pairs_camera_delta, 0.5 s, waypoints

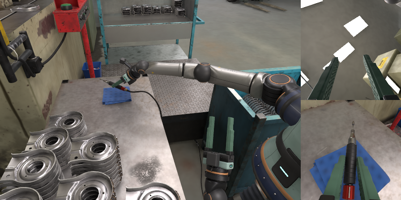R -192 -87 1140, -68 31 66, 48 -50 72, 22. L 218 65 637, 12 -98 14, -69 1 72, 50. Camera 1456, 0 -81 -59

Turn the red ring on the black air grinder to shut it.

R: position x=-1 y=+29 z=+23 grip=-4 | L: position x=+0 y=+0 z=+0
